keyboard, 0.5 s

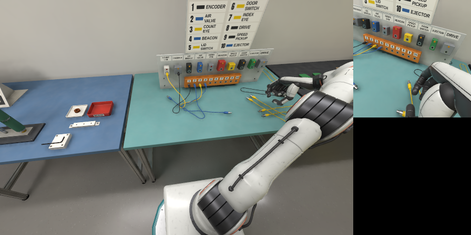R 546 501 576, -37 93 -5, -16 -1 99, 12, tips 24 43 155, 25 91 157, 9 61 105, -14 57 94, -30 55 84. Base. Head -8 49. Camera 1444, 0 75 66, 100 0 0

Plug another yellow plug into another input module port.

> f43
